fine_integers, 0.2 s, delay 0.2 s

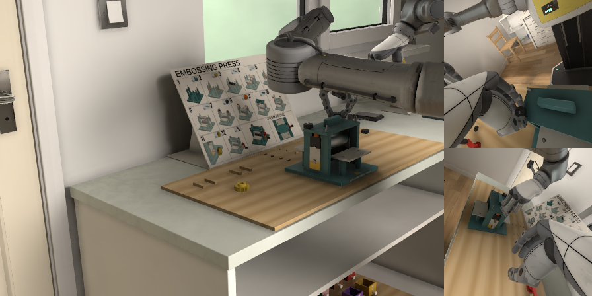R 566 -253 957, 0 0 -100, 50 86 0, 28, tips 15 29 134, 26 73 135, 7 73 135, -11 43 71. L 588 -49 913, 0 0 -100, 73 69 0, 15, tips 16 -35 134, 26 -66 135, 6 -66 135, -11 -46 61. Base. Camera -282 1229 1281, 69 -67 -29, -70 -71 -3
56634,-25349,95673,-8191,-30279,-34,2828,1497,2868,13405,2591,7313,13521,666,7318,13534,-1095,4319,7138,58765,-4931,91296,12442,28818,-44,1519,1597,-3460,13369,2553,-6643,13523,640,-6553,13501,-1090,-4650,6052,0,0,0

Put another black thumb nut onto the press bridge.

56650,-25339,95663,-8184,-30276,-36,2841,1482,2876,13404,2593,7331,13520,662,7337,13532,-1096,4296,7071,58750,-4974,91301,13048,28659,112,1729,1594,-3341,13366,2554,-6745,13528,638,-6663,13504,-1089,-4657,6054,5,-1,-5
